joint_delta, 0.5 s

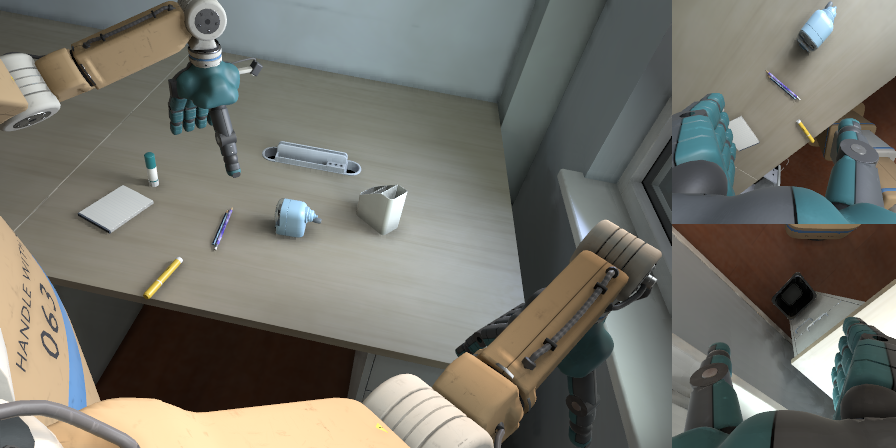R joints 51 13 54 15 -104 -83, 662 -241 967, 0 0 -100, 0 100 0, 156, tips 0 -96 181, 43 93 184, 14 93 184, -14 93 184, -43 93 184. L joints 20 50 93 52 -110 99, 484 485 1011, 2 0 -100, 0 -100 0, 156, tips 0 97 180, 43 -93 183, 14 -93 183, -14 -93 183, -43 -93 183. Torso joints 633. Camera 132 -358 1616, 48 56 -67, 82 -57 11

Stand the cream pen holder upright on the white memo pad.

R500500501500499500500 L522404492384583505500
